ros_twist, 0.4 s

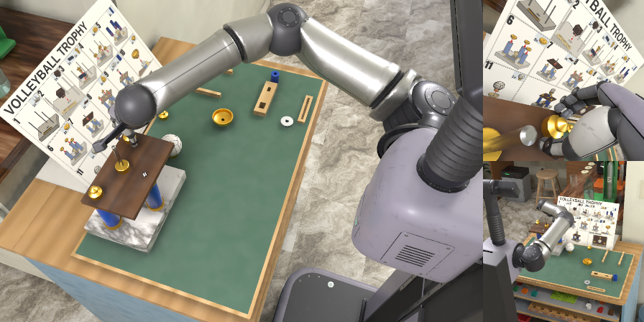R 618 -51 179, 0 0 -100, 82 -58 0, 35, tips 12 16 105, 20 63 105, 5 63 105, -8 34 56. Base. Camera 207 372 866, 19 -53 -83, -94 -33 -1

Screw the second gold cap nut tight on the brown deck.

twist: {linear: {x: 0.002, y: -0.002, z: 0.001}, angular: {x: 0.00, y: 0.01, z: 1.31}}
gripper: {position: 0.035}
thumb: {thumb_x: 0.000, thumb_y: 0.000, thumb_z: 0.000}
index: {index_x: 0.000, index_y: 0.000, index_z: 0.000}
middle: {middle_x: 0.000, middle_y: 0.000, middle_z: 0.000}
ring: {ring_x: 0.000, ring_y: 0.000, ring_z: 0.000}
cmd_vel: {linear: {x: 0.000, y: 0.000}, angular: {z: 0.000}}
